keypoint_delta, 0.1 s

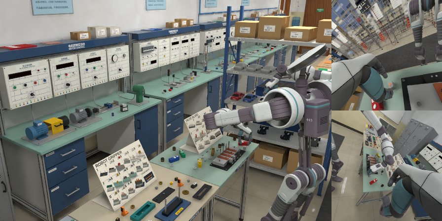R 882 785 2517, 0 100 0, -93 0 -36, 22, tips 24 29 133, 25 88 135, 9 54 92. L 648 1109 2312, 0 100 0, -97 0 23, 23, tips 22 -28 153, 22 -88 155, 9 -54 93. Base. Camera 1169, 0 34 94, 100 0 0

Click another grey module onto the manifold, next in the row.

R500500500504500501496500498t500500500i500500500m500499500 L503505501493500499502500496t499500500i500501500m500500500 B500500500
